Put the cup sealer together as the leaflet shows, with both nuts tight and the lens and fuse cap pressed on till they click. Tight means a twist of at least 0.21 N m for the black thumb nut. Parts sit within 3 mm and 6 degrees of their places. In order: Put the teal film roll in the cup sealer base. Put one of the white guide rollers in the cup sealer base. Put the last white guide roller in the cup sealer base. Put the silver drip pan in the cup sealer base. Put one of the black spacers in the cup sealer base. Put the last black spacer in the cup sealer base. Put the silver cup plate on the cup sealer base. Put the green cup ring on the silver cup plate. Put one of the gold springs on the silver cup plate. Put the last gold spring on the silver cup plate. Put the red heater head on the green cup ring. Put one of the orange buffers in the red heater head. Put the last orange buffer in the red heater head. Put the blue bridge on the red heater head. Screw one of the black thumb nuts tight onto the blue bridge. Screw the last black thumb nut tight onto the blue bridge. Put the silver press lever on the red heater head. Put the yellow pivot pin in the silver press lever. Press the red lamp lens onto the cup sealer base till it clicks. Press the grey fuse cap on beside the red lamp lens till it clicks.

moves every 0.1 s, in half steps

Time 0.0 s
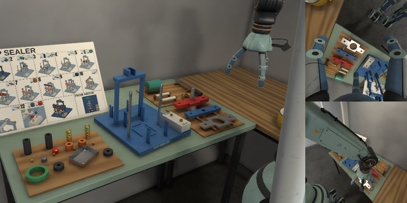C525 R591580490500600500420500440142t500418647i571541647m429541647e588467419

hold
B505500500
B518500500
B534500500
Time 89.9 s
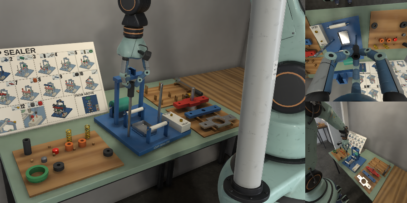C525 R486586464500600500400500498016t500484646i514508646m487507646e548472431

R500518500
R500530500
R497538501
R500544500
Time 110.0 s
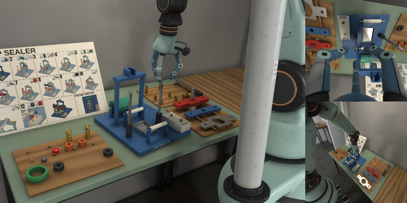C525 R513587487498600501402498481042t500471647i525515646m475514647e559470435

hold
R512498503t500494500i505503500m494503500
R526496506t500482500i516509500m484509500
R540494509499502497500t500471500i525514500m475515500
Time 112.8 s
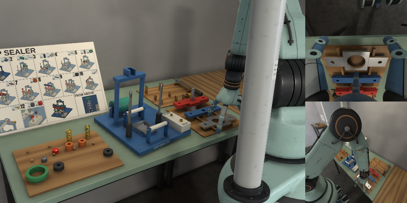C525 R578634497500600500400500494142t500421647i568539647m432539647e574488470

R500512500
R500506500
hold
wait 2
Rt500512500i490494500m510494500
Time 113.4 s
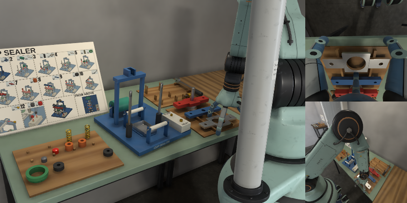C525 R578635497500600500400500494142t500421647i568539647m432539647e574489472

hold
Rt500511500i490494500m510495500
Rt500506500i491495500m498502500
Rt500505500i490494500m495503500
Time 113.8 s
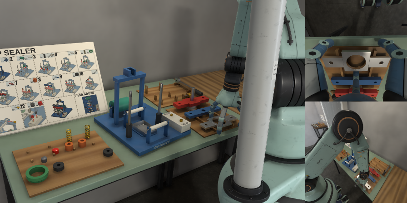C525 R578635497500600500400500494117t500434647i556532647m441534647e574489472

Rt500504500i490494500
Rt500506500i490494500
Rt500507500i490494500
Rt500508500i490494500
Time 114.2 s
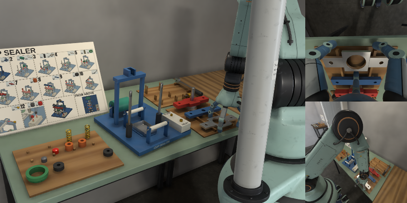C525 R578635497500600500400500494106t500441647i544525647m437537647e574489472

Rt500506500i490494500
Rt500505500i489494500
Rt500505500i489494500
Rt500505500i489494500
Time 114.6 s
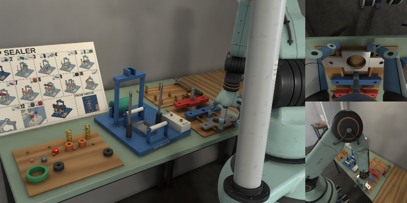C525 R578635497500600500400500494092t500448647i532518647m437537647e574489472

Rt500505500i497499500
Rt500505500i502501500
Rt500511500
Rt500512500
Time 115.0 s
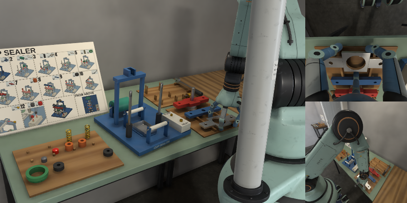C525 R578635497500600500400500494086t500455647i530517647m437537647e574489472

Rt500512500
Rt500513500
Rt500506498i489494497m511494502
Rt500514494i475486490m526485501
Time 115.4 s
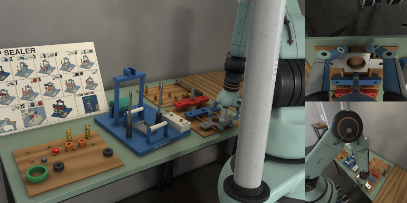C525 R578635497500600500400500494075t500470647i530517647m438536647e574489472

Rt500522489i465480482m540477497
Rt500524489i469484483m542475495
Ri474494488m544474494
Rt500516493i482504494m541472495
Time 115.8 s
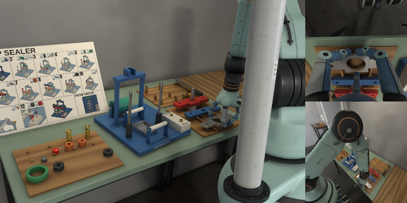C525 R578635497500600500400500495053t500479642i513498639m441537647e574490472

Ri484508497m539469495
Ri483509496m538468495
Ri482508494m538467495
hold
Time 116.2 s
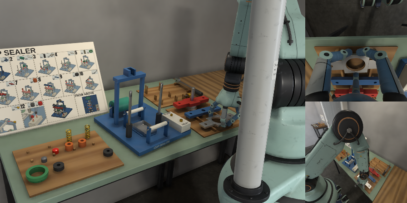C525 R578635497500600500400500494053t500481642i513502641m437534646e574490472

Rt500485501i507503499m500504502
Rm506507503
Rt500485501i509501498m510509503
Rt500483500i508502498m507509501
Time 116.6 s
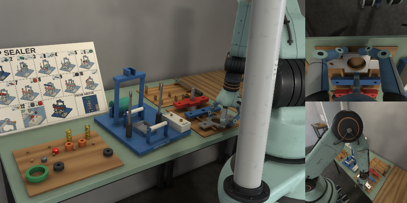C525 R578635497500600500400500494067t500467643i519504640m439539648e574490472

Rt500494501i507504498m500507500
Rt500500501i508506500m491502498
Rt500504501i511510503m490497498
Rt500501502i511511505m493495499
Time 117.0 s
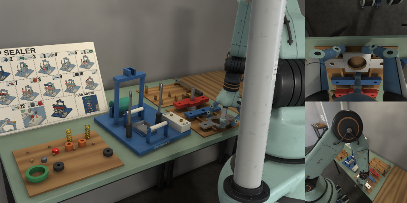C525 R578635497500600500400500494080t500463644i528510639m435544647e574489472

Rt500497502i506508504m497496499
Ri502505504m499497500
Ri501504503
Rt500498501i502503503
hold
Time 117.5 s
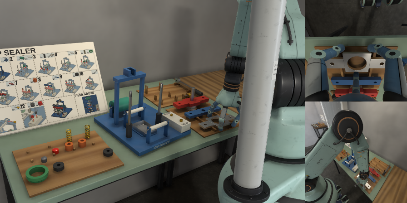C525 R578635497500600500400500494092t500458647i536520646m432539647e574489472

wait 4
Rt500511500i494497501m505497501
Rm511493504
Rt500511499i493496500m511493503
Ri493496500m511494503
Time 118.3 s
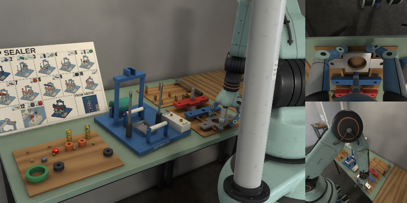C525 R578635497500600500400500494075t500468647i531518647m439535649e574489472

Rt500504499i494496499m512494502
Rt500507499m512494502
R500500500t500509499i493497499
Rt500511499i491498499
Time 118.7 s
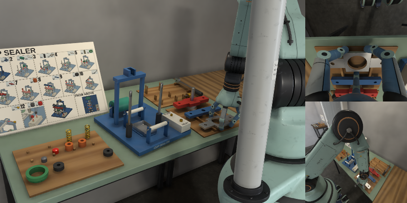C525 R578635497500600500400500495070t500471647i527514647m442535650e574489472

Rt500511498i491499499
Ri490500499
hold
hold
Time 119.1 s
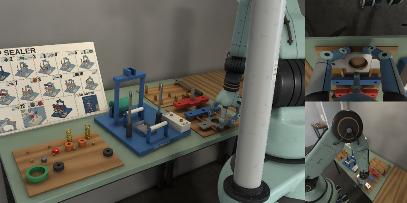C525 R578635497500600500400500495066t500475647i523514647m440537649e574489472

R500496500
R499492502
R499486502
R500482500
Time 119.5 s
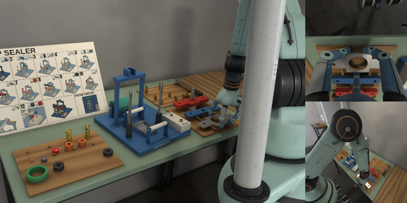C525 R578634497500600500400500494065t500475647i522514647m440537649e574488470

R500480500
R500478500
R500478500
R500480500
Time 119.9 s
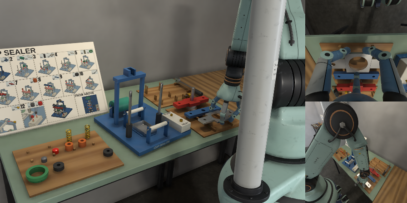C525 R578629497500600500400500494065t500475647i522514647m439537649e574485467

R500482500
R502484501
R502488501
R500490500
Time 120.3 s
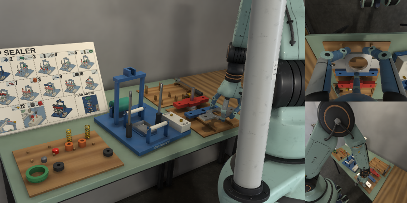C525 R578626497500600500400500494065t500475647i522514647m439537649e574483464

hold
hold
hold
R497486501
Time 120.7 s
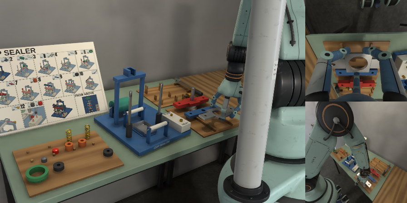C525 R578625497500600500400500495065t500475647i522514647m439537649e574482464

R495472502
R494456504500498500500
R494444504
R491438505500498500500
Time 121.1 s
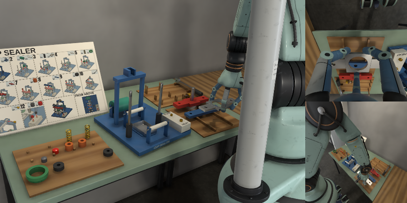C525 R577615498500600500400500493065t500475647i522514647m439537649e574477456

R488436505
R486434506500498500500
R481434506
R477438502499496502500
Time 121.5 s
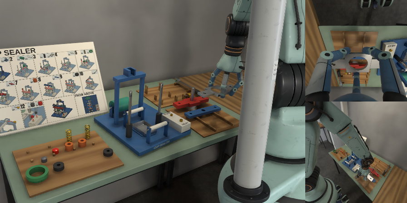C525 R574602499500600501400500492065t500475647i522514647m439537649e573471445

R473442500
R464444496500496500500
R455450491
R446460487500496500500
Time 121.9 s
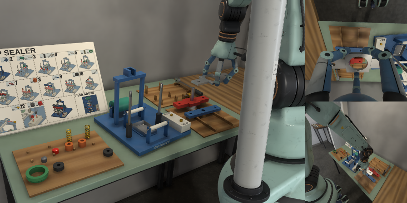C525 R566590498500600501401500490065t500475647i522514647m439537649e572467435

R442470483499496502500
R439478479499496502500
R435482477
R435490477499496502500
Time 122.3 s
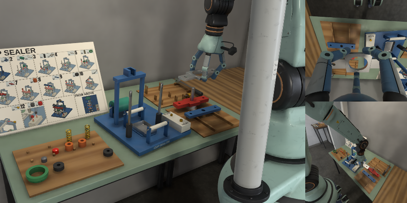C525 R551585493500600501401500487065t500475647i522514647m439537649e571466430

R435494477
R434496476499496502500
R433494474
R435492473499498502500
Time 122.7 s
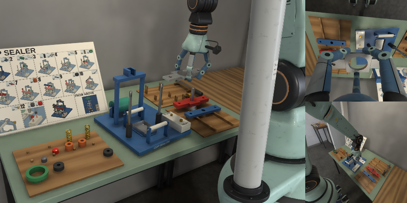C525 R537584487500600500401500484065t500476647i522514647m439537649e569466428

R440492473499498502500
R443494472
R447496472500498500500
R445498471
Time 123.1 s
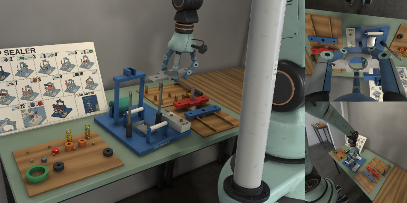C525 R525583481501600500401501483065t500476647i522514647m439537649e566466427

R443498470499498502500
R445498471
R447498472499498502500
R447500472
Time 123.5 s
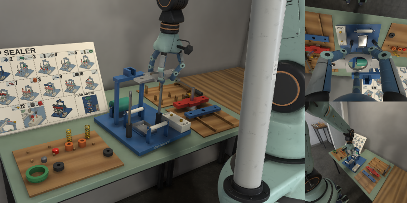C525 R513583475500600500402500482065t500476647i522514647m439537649e563466428

R448504474499498502500
R464514482
R480522490
R493520496
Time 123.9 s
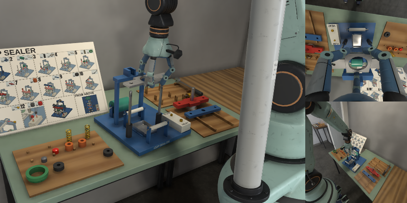C525 R506586471500600500402500481065t500476647i522514647m439537649e559468429

R498516499
R500512500
R499508502
R500504500
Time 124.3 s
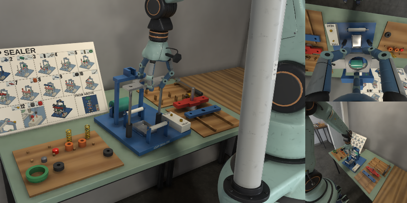C525 R505589471500600500402500481065t500476647i522514647m439537649e557469431

hold
R500500500
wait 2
R500502500
R502504501
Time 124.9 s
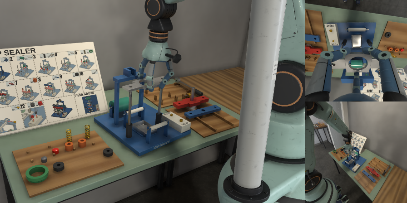C525 R505589471500600500402500481065t500476647i522514647m439537649e557469431

R502506501
R502508501
R500510500
R500510500
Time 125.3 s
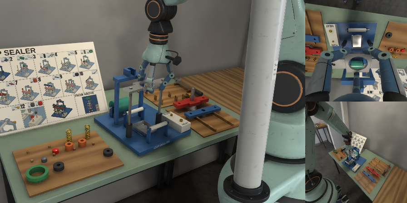C525 R506591471500600500402500481065t500476647i522514647m439537649e556469432

R500508500
R500508500
R500510500
R500510500502500501500
